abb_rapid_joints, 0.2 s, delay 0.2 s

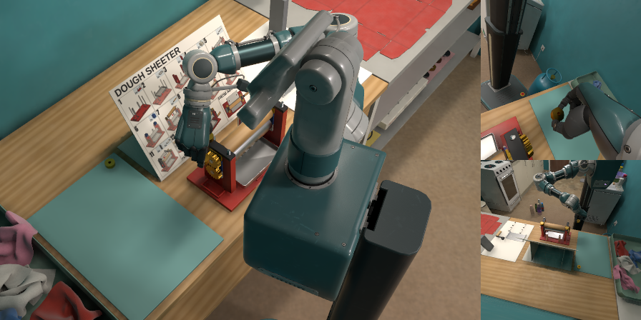R joints 40 73 -50 121 108 -74 -69, 350 -189 236, 0 0 -100, -29 96 0, 13, tips 15 26 124, 15 64 125, 6 45 63, -10 42 56, -22 42 51. Torso joints 843. Base. Camera -39 460 1220, 25 -55 -80, -91 -41 0
MoveAbsJ [39.6,72.5,-49.7,120.5,107.9,-74.0,-68.8], vmax, fine, tool0;
g_MoveTo 13.0;
Set_thumb [14.9,26.5,124.1];
Set_index [15.1,64.0,125.1];
Set_middle [6.4,45.0,62.7];
Set_ring [-10.5,42.3,56.1];
Set_little [-21.8,41.7,51.1];
Set_torso [843.2];
Set_base [0.0,0.0,0.0];

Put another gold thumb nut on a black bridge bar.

MoveAbsJ [33.2,84.3,-48.7,118.7,115.8,-71.8,-84.9], vmax, fine, tool0;
g_MoveTo 0.0;
Set_thumb [16.1,40.2,120.1];
Set_index [17.2,50.2,121.0];
Set_middle [6.3,45.1,62.6];
Set_ring [-10.2,42.2,56.2];
Set_little [-21.4,41.6,51.1];
